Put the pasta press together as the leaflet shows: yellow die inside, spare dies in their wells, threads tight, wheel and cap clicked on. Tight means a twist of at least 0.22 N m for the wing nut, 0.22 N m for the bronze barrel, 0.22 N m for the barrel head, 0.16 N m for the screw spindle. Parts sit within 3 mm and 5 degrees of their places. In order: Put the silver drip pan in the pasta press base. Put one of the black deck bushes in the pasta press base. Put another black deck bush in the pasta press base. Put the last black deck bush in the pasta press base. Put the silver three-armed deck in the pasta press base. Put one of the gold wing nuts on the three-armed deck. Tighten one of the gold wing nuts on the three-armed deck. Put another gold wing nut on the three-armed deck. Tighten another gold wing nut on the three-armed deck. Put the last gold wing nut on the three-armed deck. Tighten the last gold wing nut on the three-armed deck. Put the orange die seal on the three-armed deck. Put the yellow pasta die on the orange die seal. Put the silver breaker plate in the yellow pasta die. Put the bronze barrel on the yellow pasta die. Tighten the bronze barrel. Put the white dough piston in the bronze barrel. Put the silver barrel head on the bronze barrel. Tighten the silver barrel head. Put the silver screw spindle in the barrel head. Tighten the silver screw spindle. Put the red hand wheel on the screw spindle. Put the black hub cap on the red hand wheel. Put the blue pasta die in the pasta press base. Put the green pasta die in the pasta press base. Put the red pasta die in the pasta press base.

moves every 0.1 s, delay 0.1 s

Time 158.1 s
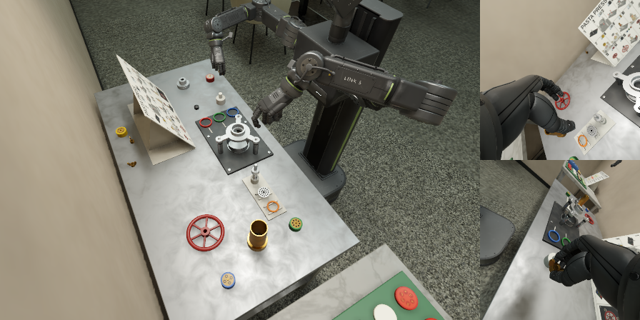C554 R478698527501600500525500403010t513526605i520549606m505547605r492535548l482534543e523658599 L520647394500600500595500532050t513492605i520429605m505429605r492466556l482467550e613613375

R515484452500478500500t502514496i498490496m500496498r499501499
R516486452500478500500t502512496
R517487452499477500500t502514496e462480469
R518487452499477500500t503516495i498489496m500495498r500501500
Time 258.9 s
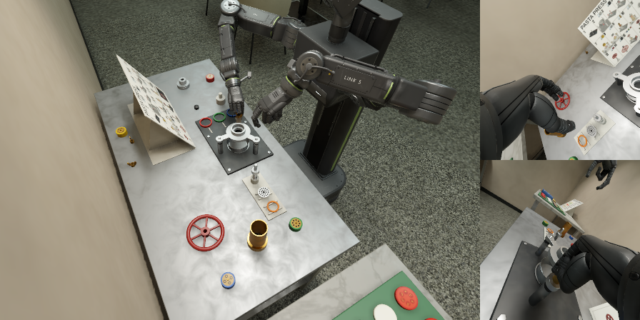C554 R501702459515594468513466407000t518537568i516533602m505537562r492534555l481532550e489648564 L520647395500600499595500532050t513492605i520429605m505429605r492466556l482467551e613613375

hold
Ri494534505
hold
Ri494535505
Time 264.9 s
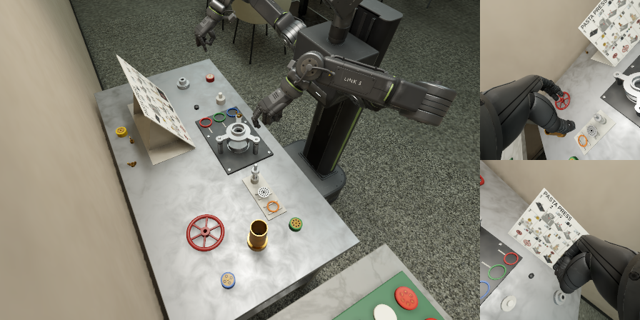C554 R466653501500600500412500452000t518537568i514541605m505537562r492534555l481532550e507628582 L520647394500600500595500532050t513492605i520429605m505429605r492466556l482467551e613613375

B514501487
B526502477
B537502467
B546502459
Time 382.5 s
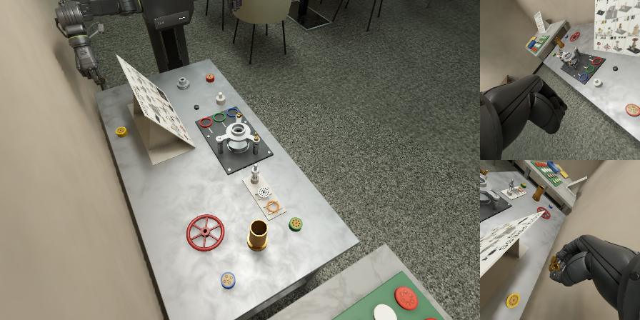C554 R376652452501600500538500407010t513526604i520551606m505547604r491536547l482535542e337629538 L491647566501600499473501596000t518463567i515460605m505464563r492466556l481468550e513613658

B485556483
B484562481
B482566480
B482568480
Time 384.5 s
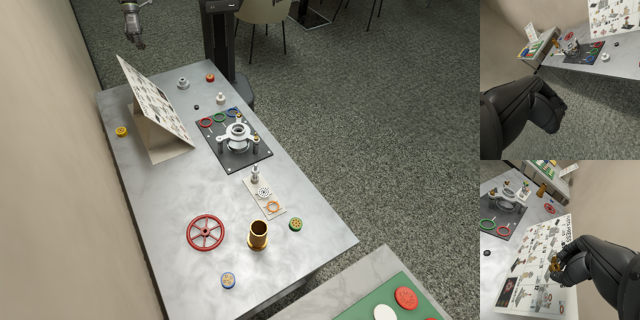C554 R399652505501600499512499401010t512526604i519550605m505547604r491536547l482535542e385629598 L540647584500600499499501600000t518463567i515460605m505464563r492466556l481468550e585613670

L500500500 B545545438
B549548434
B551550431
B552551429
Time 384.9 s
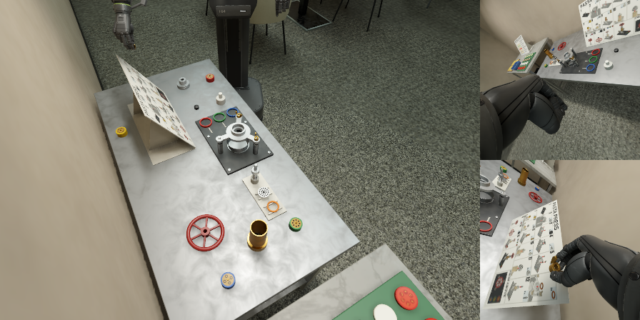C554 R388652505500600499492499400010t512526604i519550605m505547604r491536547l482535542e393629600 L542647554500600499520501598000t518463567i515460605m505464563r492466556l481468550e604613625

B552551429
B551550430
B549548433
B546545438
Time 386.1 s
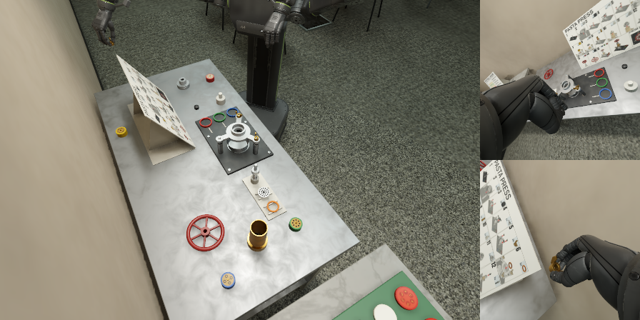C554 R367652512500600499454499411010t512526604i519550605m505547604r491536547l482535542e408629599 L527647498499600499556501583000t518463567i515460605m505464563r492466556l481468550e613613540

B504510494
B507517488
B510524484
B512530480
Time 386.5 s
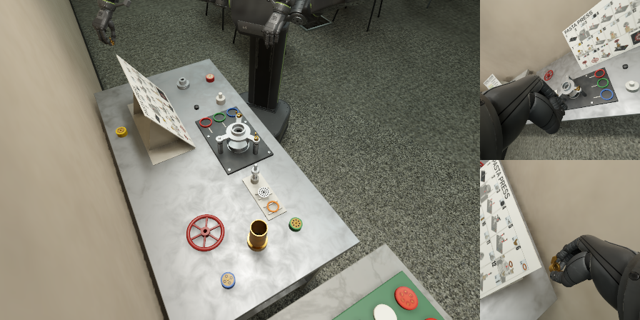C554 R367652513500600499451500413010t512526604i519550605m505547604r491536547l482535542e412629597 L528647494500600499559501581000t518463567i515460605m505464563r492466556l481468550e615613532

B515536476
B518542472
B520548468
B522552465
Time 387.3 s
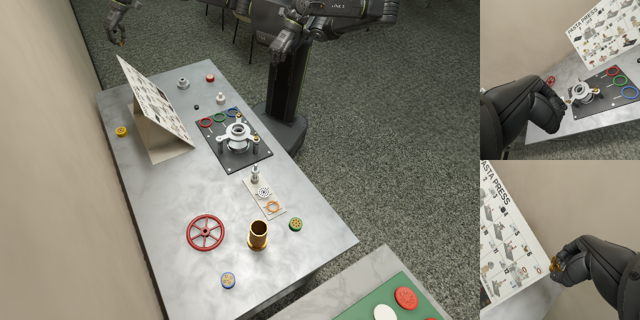C554 R377652512500600499437499423010t512526604i519550605m505547604r491536547l482535542e434629588 L532647465499600499572501570000t518463567i515460605m505464563r492466556l481468550e623613492

B530568455
B531570454
B531571453
B531570453
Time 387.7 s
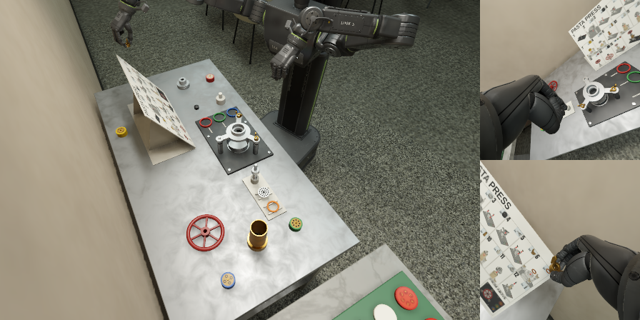C554 R385652510500600499427499432010t512526604i519550605m505547604r491536547l482535542e450629578 L532647443499600499580501560000t518463567i515460605m505464563r492466556l481468550e626613458

B531569453
B531568454
B529566455
B528564457
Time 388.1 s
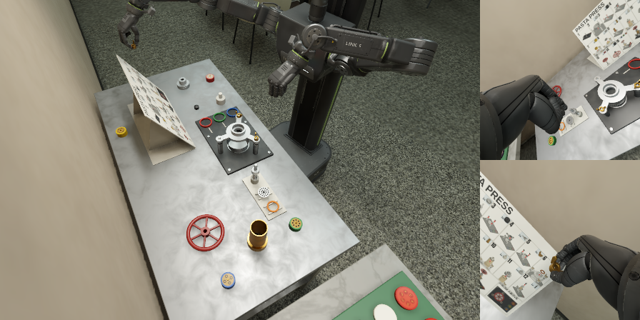C554 R391652507500600499419499442010t512526604i519550605m505547604r491536547l482535542e466629566 L528647421499600500587501549000t518463567i515460605m505464563r492466556l481468550e624613424

B527561459
B525557462
B523553465
B520548468
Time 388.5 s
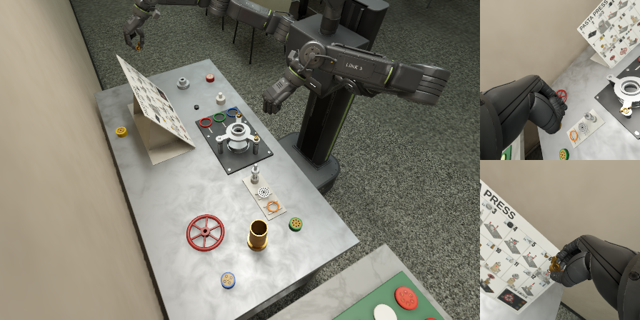C554 R397652503500600499413499452010t512526604i519550605m505547604r491536547l482535542e478629553 L523647402499600500592501538000t518463567i515460605m505464563r492466556l481468550e618613393

B518543471
B516537475
B513531479
B510525484
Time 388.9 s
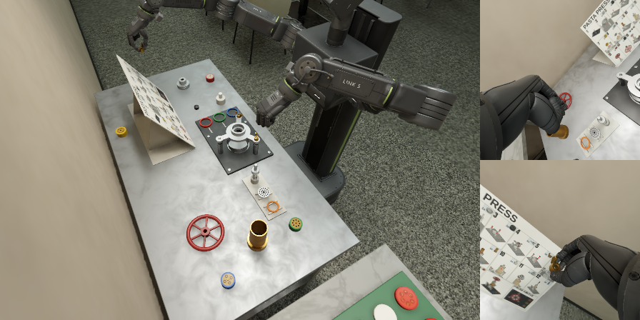C554 R401652501500600499409499459010t512526604i519550605m505547604r491536547l482535542e486629544 L518647390499600500595501531000t518463567i515460605m505464563r492466556l481468550e612613372

Rt502508498i500493497 B507519488
B505512493
hold
hold
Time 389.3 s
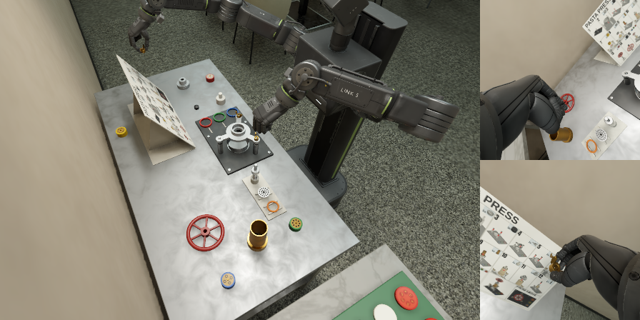C554 R402652499500600499408499461010t512526604i520550605m505547604r491536547l482535542e489629539 L516647385499600500596501528000t518463567i515460605m505464563r492466556l481468550e609613363

hold
hold
hold
hold
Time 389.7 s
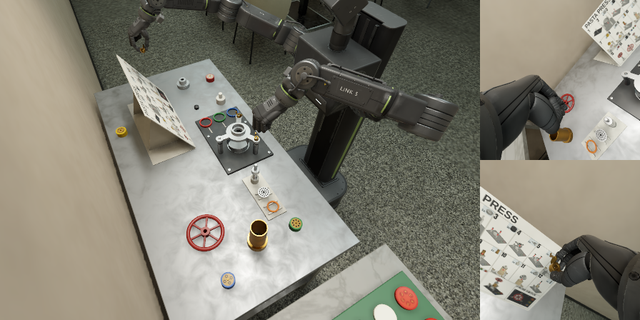C554 R402652500500600499408499461010t512526604i521550605m505547604r491536547l482535542e489629539 L516647386499600500596501528000t518463567i515460605m505464563r492466556l481468550e608613363

R509502494500496500500
R517504488500492500500
R528507480500486500500
R536509474500482500500t503509498i498493498m500498499
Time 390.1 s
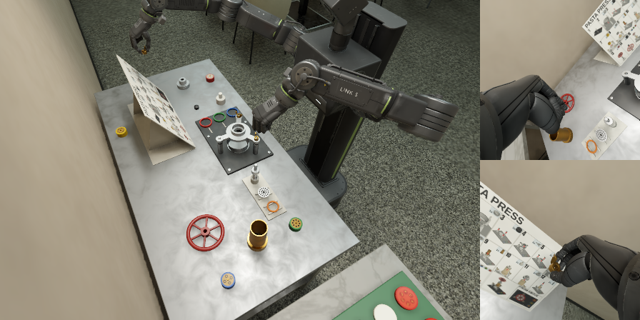C554 R404653498500600499410499457010t512526604i521550605m505547604r491536547l482535542e489629540 L516647386499600500596501528000t518463567i515460605m505464563r492466556l481468550e608613363

R542511469500478500500t503511497i498492498m500497499
R545513466500476500500t503513496i498491497m500496498
R547514465500475499500e503506514
R549515464500474499500t502514496i498490496m500495498e502506511
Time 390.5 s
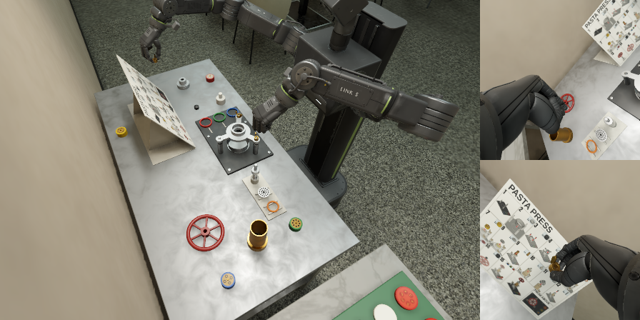C554 R417657488499600500422499438010t513526604i520550605m505546604r491536547l482535542e491631548 L516647386499600500596501528000t518463567i515460605m505464563r492466556l481468550e608613363

R550515464500474499500e501505507
R550515464499474499500e500507504
R550515464499473499500e498507500
R549516464499473499500e497507497
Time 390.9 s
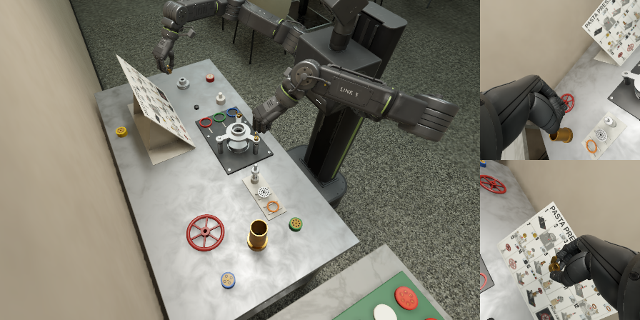C554 R431661476499600500442500419009t513526604i520550605m506546604r491536547l482535542e492633551 L516647386499600500596501528000t518463567i515460605m505464563r492466556l481468550e608613363

R546516465500473499500
R541516467500474499500
R536516469500474499500
R533516470500474499500
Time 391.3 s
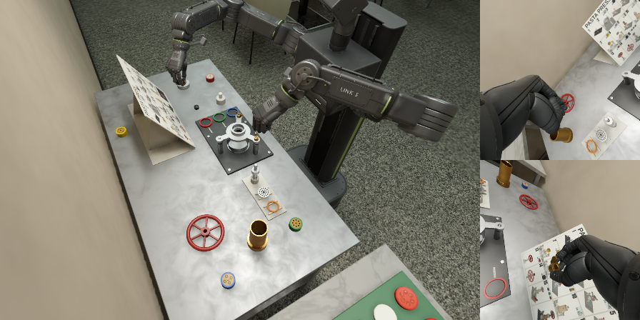C554 R445667465500600500467500405009t513526604i520550605m506546604r491536547l482535542e491635550 L516647386499600500596501528000t518463567i515460605m505464563r492466556l481468550e608613363

R530516471499473499500
R529515472499474499500
R528515473500474500500e491507477
R527515473500474500500e491506475
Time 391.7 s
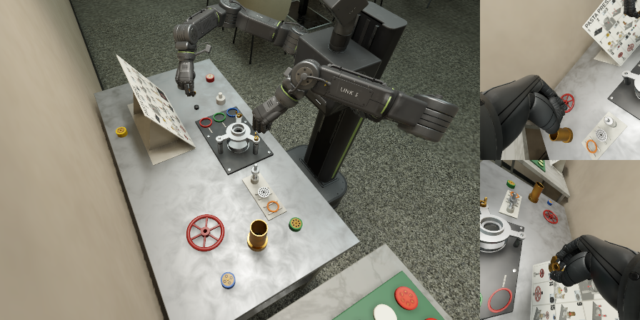C554 R454672456500600500496500400009t513526604i520550605m506546604r491536547l482535542e488638545 L516647386499600500596501528000t518463567i515460605m505464563r492466556l481468550e608613363

R527515473500474500500t502509498i499493498m499498499
R526516472500474499500
R527516472499474499500
R526516472499474500500
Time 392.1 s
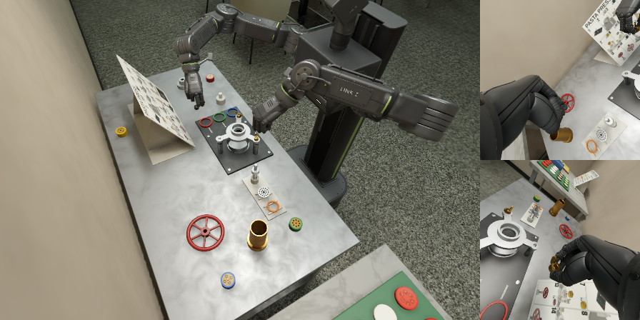C554 R462677447500600501524500403010t513526605i521550605m505546604r491536547l482535542e485640537 L516647386499600500596501528000t518463567i515460605m505464563r492466556l481468550e608613363

R526516473499474500500t503511497i498491497
R526515474500474500500t503513496m500497498
R524515476500474500500t503514495i497490496m500496498e497509464
R521514479500474500500e499508464
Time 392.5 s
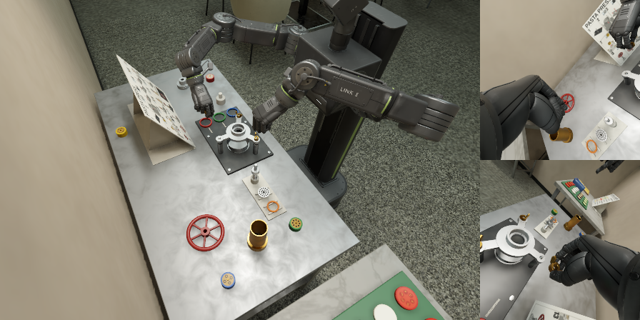C554 R470682438500600500551500414009t513526605i521550605m505545604r491536547l482535542e483644527 L516647385499600500596501528000t518463567i515460605m505464563r492466556l481468550e608613363

R518515482500474500500t502513496e500506465
R517515484500475500500e502502465
R515515485500475500500e504497465
R513516487500475500500e505498466
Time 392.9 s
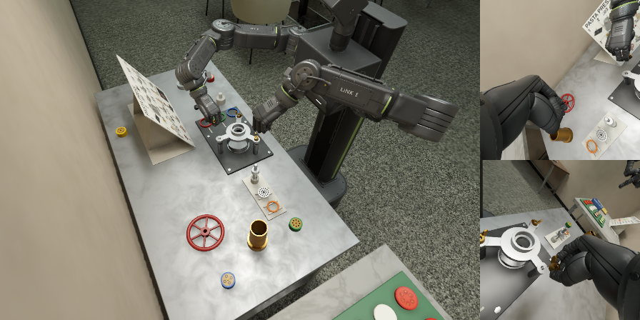C554 R475687432501600501573500431009t513526604i519550605m505545604r491536547l482535542e482646516 L516647385499600500596501528000t518463567i515460605m505464563r492466556l481468550e608613363

R511517489499477500500e505499468
R509519492499480500500e504501472
R506520495500486500500e504504480
R503519498t501511497i499490497m500499500e502506487
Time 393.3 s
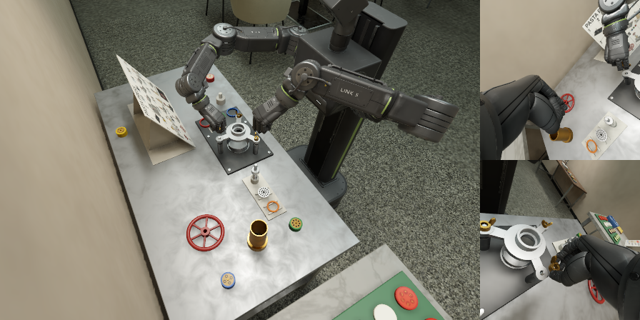C554 R479693428501600500587500451009t513526604i519550605m505545604r491536547l482535542e484645506 L516647385499600500596501528000t518463567i515460605m505464563r492466556l481468550e608613363

R502514500t500509498i499491497
hold
Ri499492497m500499499
Rt502510497
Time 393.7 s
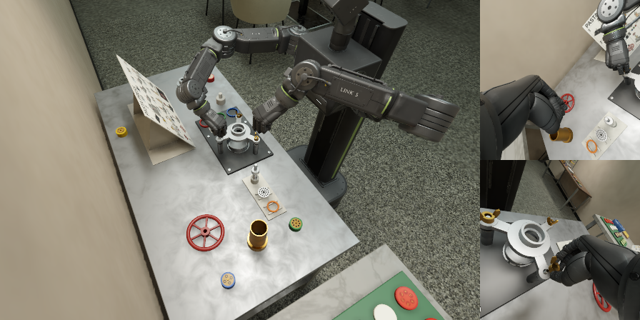C554 R479697428501600501590500455009t512526605i520550605m505546604r491536547l482535542e484647503 L516647385499600500596501528000t518463567i515460605m505464563r492466556l481468550e608613363

hold
hold
hold
hold
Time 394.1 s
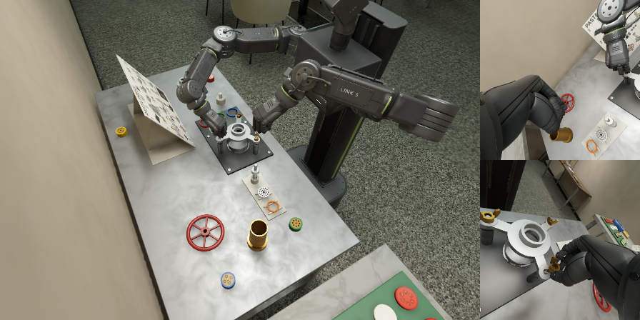C554 R479697428501600501589500455009t512526604i520550605m505546604r491536547l482535542e484647503 L516647385499600500596501528000t518463567i515460605m505464563r492466556l481468550e609613363

R500500502
hold
hold
R500499501
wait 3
R501500501500500501500
R501502502502500503500
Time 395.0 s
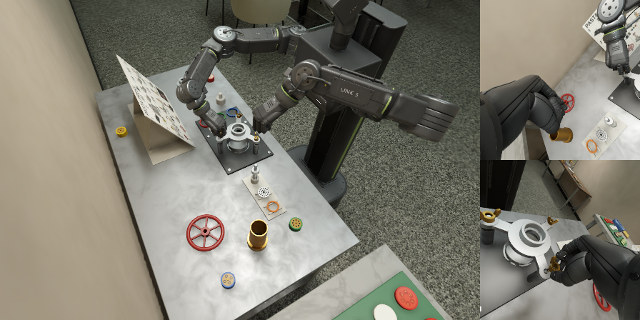C554 R479697428501600501589500455009t512526604i520550605m505546604r491536547l482535542e484647504 L516647385499600500596501528000t518463567i515460605m505464563r492466556l481468550e609613363

R502503502503500505500
R502504502504500506500t503509497i498492497
R502505501504500506500
R501505501
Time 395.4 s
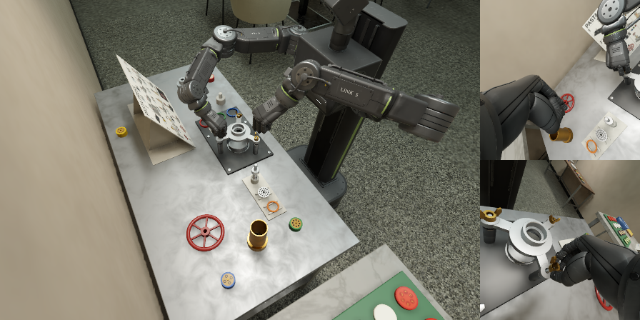C554 R479698428497600504589505455009t512526604i520550605m505546604r491536547l482535542e484646503 L516647385499600500596501528000t518463567i515460605m505464563r492466556l481468550e609613363

R501504501
R500503501
R501503501
hold
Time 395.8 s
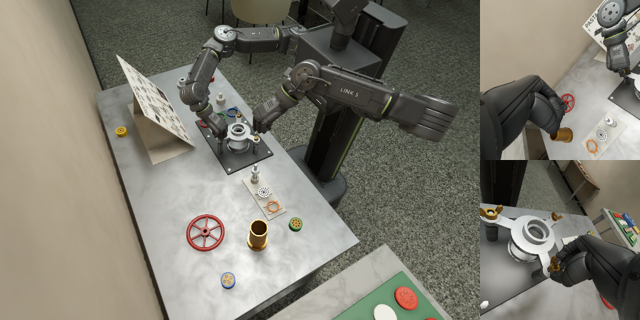C554 R479700428493600506589509456009t512526604i520550605m505546604r491536547l482535542e484646503 L516647385499600500596501528000t518463567i515460605m505464563r492466556l481468550e608613363

R501502501
hold
R500502502
R501502502
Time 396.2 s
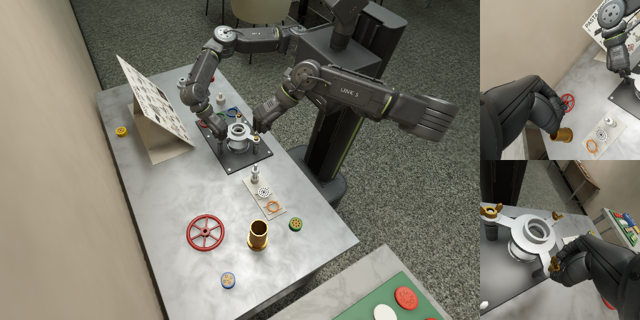C554 R479701428493600506589509456009t512526604i520550605m505546604r491536547l482535542e484646502 L516647385499600500596501528000t518463567i515460605m505464563r492466556l481468550e609613363

R501502502
hold
R501502501
R500502501
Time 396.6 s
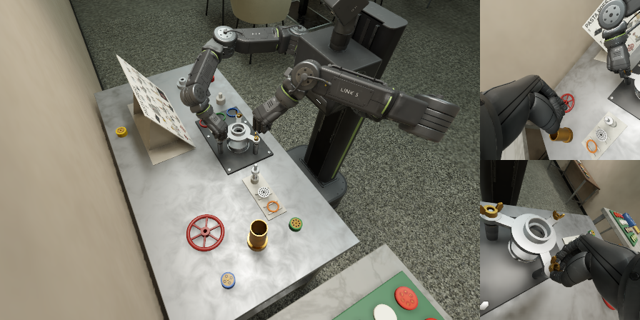C554 R479701428493600506589509456010t513526604i520550605m505546604r491536547l482535542e484647503 L516647385499600500596501528000t518463567i515460605m505464563r492466556l481468550e609613363

R500499501
Rt503511497i498491497
hold
hold
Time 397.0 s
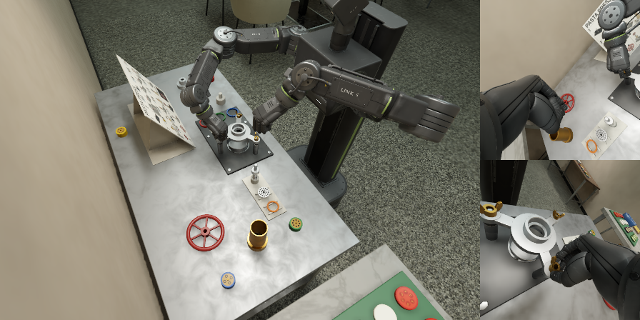C554 R479702428493600506589509456010t512526604i520550605m505546604r491536547l482535542e484647503 L516647385499600500596501528000t518463567i515460605m505464563r492466556l481468550e609613363

R501499502
hold
hold
Rt502514496i499492497m500495498
R500500502t502515495
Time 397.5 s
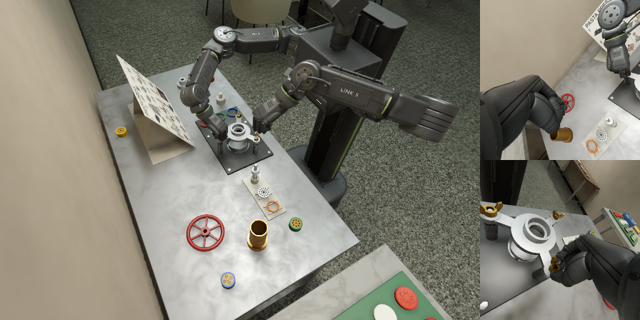C554 R479702428493600506589509456010t512526604i519550605m505546604r491536547l482535542e484647503 L516647385499600500596501528000t518463567i515460605m505464563r492466556l481468550e609613363

R500501501
hold
hold
R501501502t502512497i499492498m500496498
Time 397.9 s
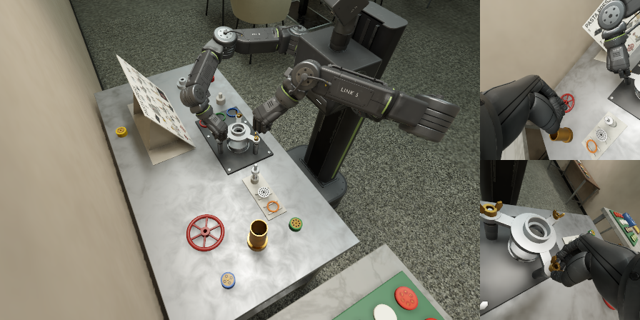C554 R479702428493600506589509456009t512527604i520551605m505546604r491536547l482535542e484647502 L516647385499600500596501528000t518463567i515460605m505464563r492466556l481468550e609613363

Rt502510497i499494498m500497498
R501501501i499493498
Rt502513496m500496498
Rt502514495i498492497m500495498
Rt502515495
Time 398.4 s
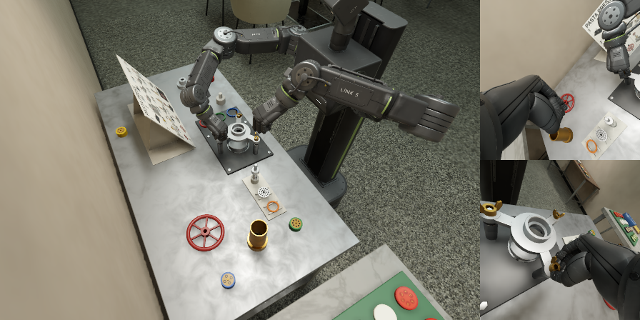C554 R479702428493600506589509456010t511526604i520550605m505546604r491536547l482535542e484647502 L516647385499600500596501528000t518463567i515460605m505464563r492466556l481468550e608613363

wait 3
R500500502500504500500
R500500502500509500500
R500500501500515500500
R500500501500521500500
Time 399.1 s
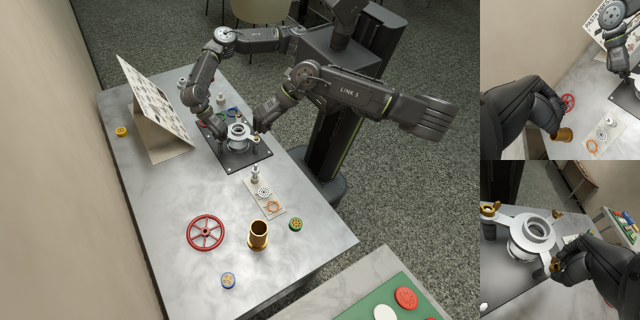C554 R479702428494600506588508453010t511526604i520550605m505546604r491536547l482535542e484647503 L516647385499600500596501528000t518463567i515460605m505464563r492466556l481468550e609613363

R500500501500524500500
R500500502500525500500
R500500502500526500500
R500500502500526500500t505513496i499493498
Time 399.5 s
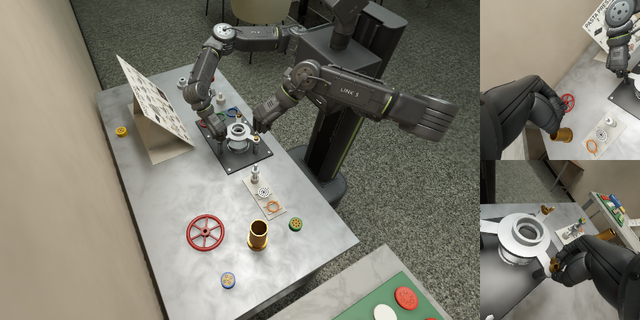C554 R479702428495600508574509433009t510527604i520550605m505547604r491536547l482535542e483646508 L516647385499600500596501528000t518463567i515460605m505464563r492466556l481468550e608613363

R500500502500526500500t506515496
R500500502500526500500
R500500502500526500500m500494497
R501500501500526500500i498492497
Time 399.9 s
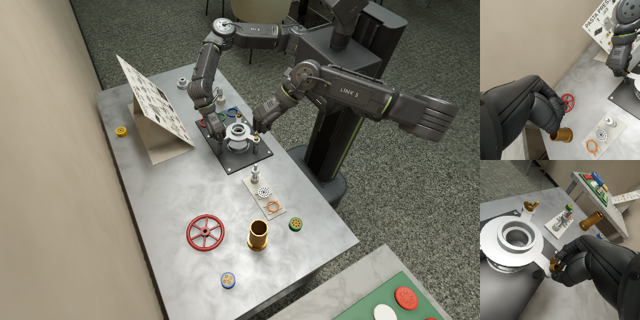C554 R479702428498600509553509415009t510527604i520550605m505547604r491536547l482535542e483644513 L516647385499600500596501528000t518463567i515460605m505464563r492466556l481468550e608613363

R501500501500525500500
R501500501500525500500
R501500502500525500500t507515495
R501500502500526500500
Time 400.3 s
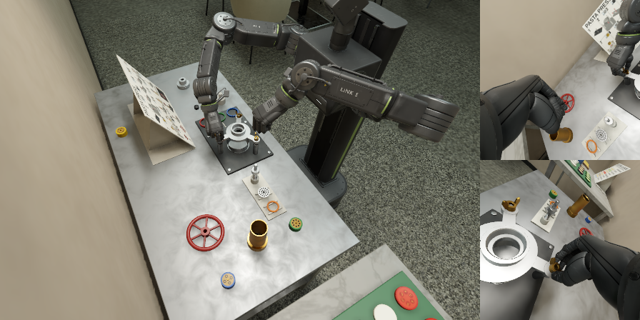C554 R478702428500600509527509404009t510527604i520550605m505547604r491536547l482535542e483640517 L516647385499600500596501528000t518463567i515460605m505464563r492466556l481468550e608613363

R502500502500526500500
R502500502500526500500
R502500501500526500500
R502500501500526500500
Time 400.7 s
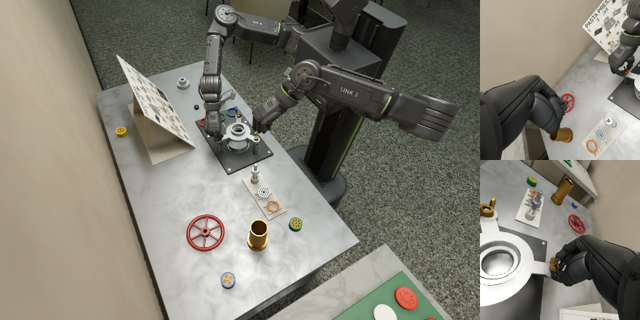C554 R478702428503600509496509400009t510527604i520550605m505547604r491536547l482535542e486631517 L516647385499600500596501528000t518463567i515460605m505464563r492466556l481468550e608613363

R502500501500526500500
R503500501500526500500
R503500501500526500500
R503500501500526500500
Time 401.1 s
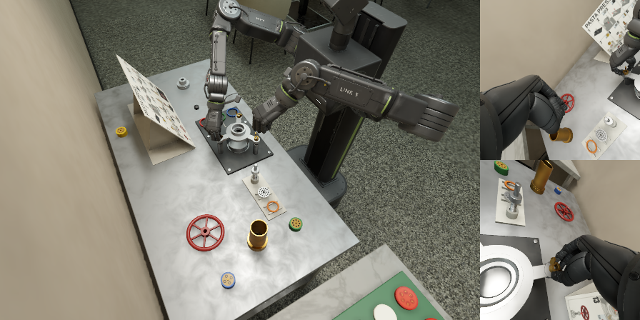C554 R478702429505600507468509406009t510527604i520550605m505547604r491536547l482535542e489623514 L516647386499600500596501528000t518463567i515460605m505464563r492466556l481468550e608613363

R503500501500525500500t508515495
R503500500500525500500
R503500500501526500500
R503500500501526500500
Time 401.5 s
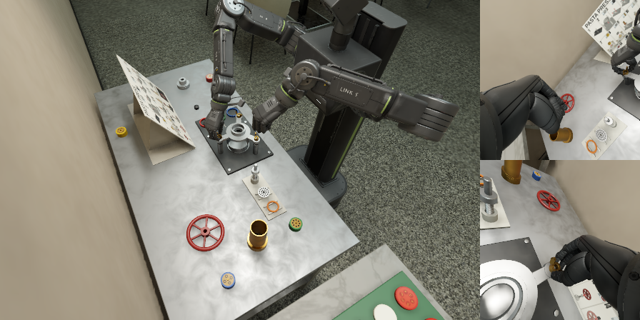C554 R478702429507600505447508416009t511527604i520550605m505547604r491536547l482535542e491619512 L516647386499600500596501528000t518463567i515460605m505464563r492466556l481468550e608613363

R503500500501526501500
R503500500500526501500
R503500499500526501500
R503500499500526500500
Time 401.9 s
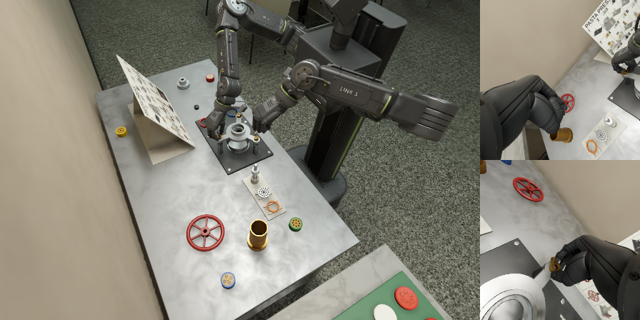C554 R478702429508600504423509437009t511527604i520550605m505547604r491536547l482535542e493617506 L516647386499600500596501528000t518463567i515460605m505464563r492466556l481468550e608613363

R503500499500526500500
R503500499500526500500
R503500499500526500500
R503500499500526500500
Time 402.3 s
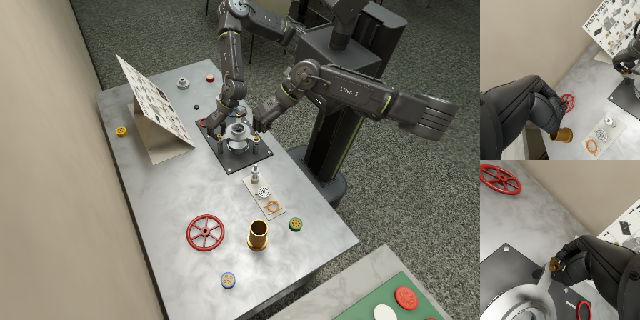C554 R478702429509600501408509461009t511527604i520550605m505547604r491536547l482535542e495616502 L516647386499600500596501528000t518463567i515460605m505464563r492466556l481468550e608613363

R503500498500526500500
R502500498500526500500
R502500498500525500500
R502500498500525500500
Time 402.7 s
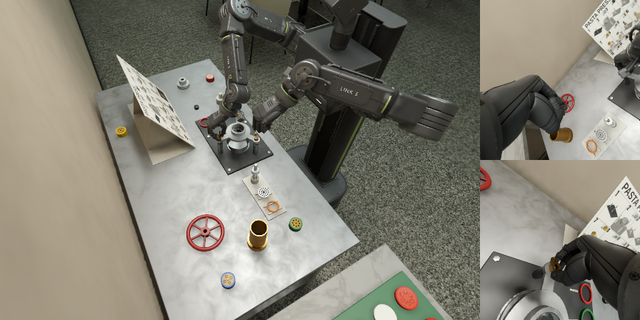C554 R479702429509600499402509485009t511527604i520550605m505547604r491536547l482535542e496616498 L516647386499600500596501528000t518463567i515460605m505464563r492466556l481468550e608613363

R502500498500526500500
R502500498500526500500
R502500498500526500500
R502500498500526500500
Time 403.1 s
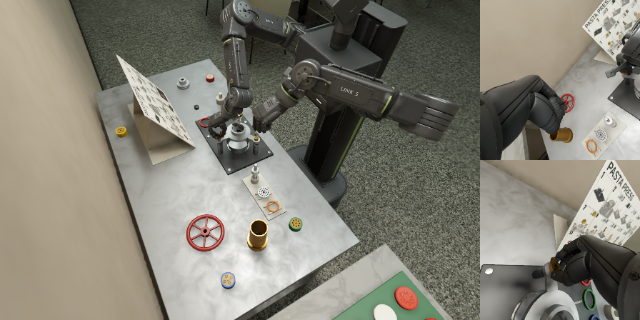C554 R479702430508600496401509513009t511527604i520550605m505547604r491536547l482535542e497618493 L516647386499600500596501528000t518463567i515460605m505464563r492466556l481468550e608613363

R502500498500526500500
R502500498500526500500
R501500497500526500500
R501500497500526500500
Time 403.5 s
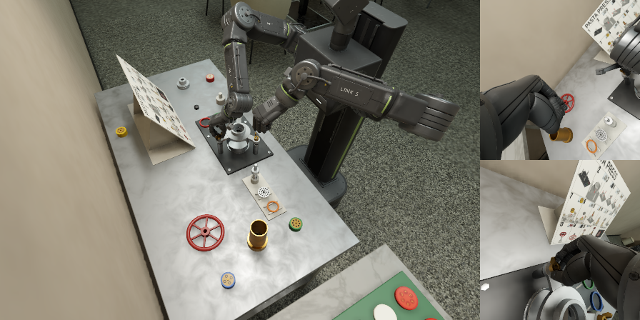C554 R479702430507600495409508540009t511527604i520550605m505547604r491536547l482535542e499619488 L516647386499600500596501528000t518463567i515460605m505464563r492466556l481468550e608613363

R501500497499526500500
R501500498499526500500
R501500498499526500500
R501500498500525500500
